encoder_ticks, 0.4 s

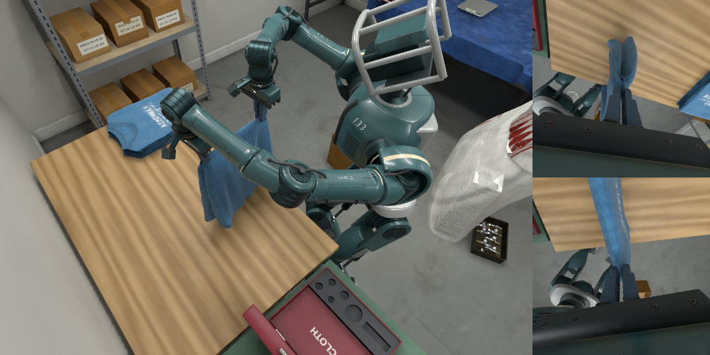R joints 118 17 -85 91 -63 102 32, 396 -19 1179, 1 0 -100, 72 -69 1, 7. L joints 112 19 -90 51 -67 109 -96, 549 140 1176, -12 -13 -98, 73 -69 0, 5. Torso joints 397. Base. Camera 389 737 1871, -1 -60 -80, -100 1 0
3388,2240,1083,3079,1331,3211,2407,7,3321,2262,1020,2631,1283,3292,958,5,397,0,0,2048

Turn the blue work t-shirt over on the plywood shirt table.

3445,2231,1061,3028,1377,3225,2358,7,3354,2230,1013,2560,1296,3327,941,0,398,0,0,2048
